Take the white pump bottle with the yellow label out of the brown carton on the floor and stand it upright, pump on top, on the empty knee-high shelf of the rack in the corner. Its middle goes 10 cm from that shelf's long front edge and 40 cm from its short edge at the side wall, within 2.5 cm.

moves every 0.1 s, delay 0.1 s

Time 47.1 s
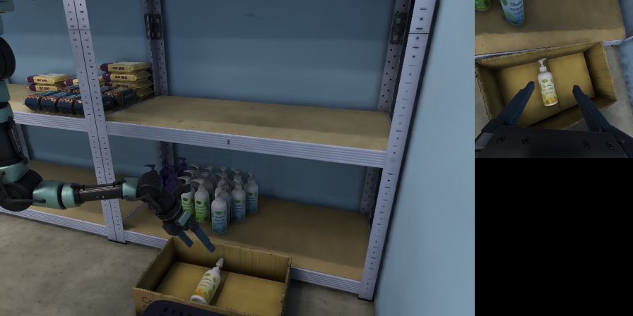C523 R475654442542589518579474444080e373594420

R500521499487491509500
R501522498487491509500
R501524498487492509500
R501523498489493508500
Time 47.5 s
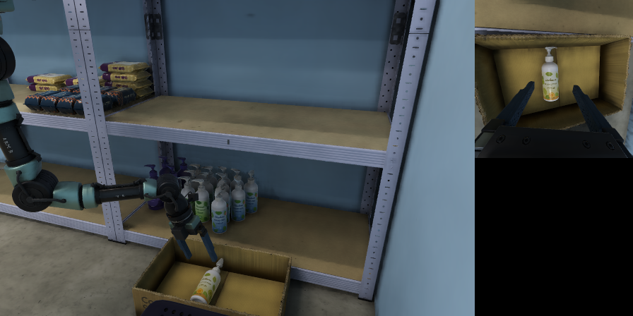C523 R475663441528596504588475460080e385593419

R502520498493495505500
R503517498497498502500
R502510499
R500503500500500500500
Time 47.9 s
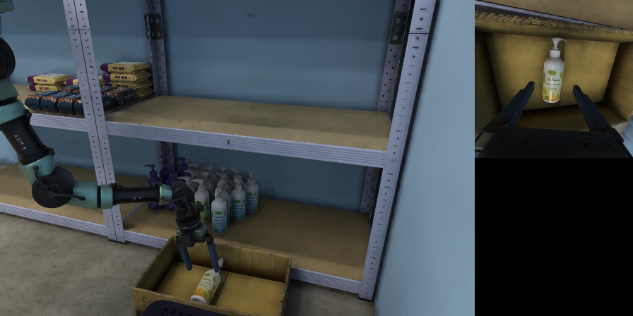C523 R476673440520598494593479470080e395591419

hold
hold
R502509500
R504518499
R505524499
